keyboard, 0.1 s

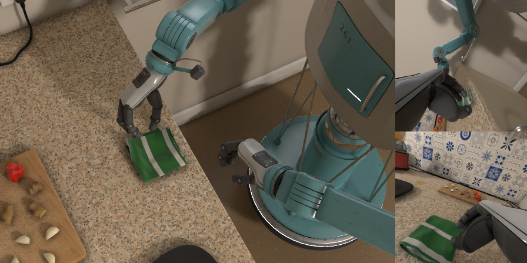R -64 1145 568, 11 90 -42, -90 -9 -42, 21, tips 15 29 124, 21 65 125, 4 64 125. L 119 1100 457, -42 91 7, 42 26 -87, 21, tips 15 -29 124, 21 -64 126, 4 -65 126. Camera 2094, 4 90 44, 100 -4 0

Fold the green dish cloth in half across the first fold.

L> x1
